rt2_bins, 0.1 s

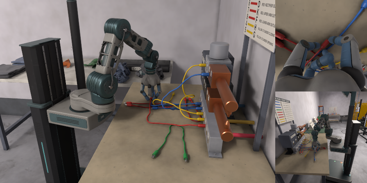R 346 273 24, 0 3 -100, 99 17 0, 17, tips 0 -18 158, 46 0 158, 0 18 157, 23 0 98. Base. Camera 758 -962 601, -35 86 -38, 93 36 -2

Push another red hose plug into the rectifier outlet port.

0 128 128 128 128 128 128 227 128 128 128 128 128 128 128 128 128 128 128 128 128 128 128
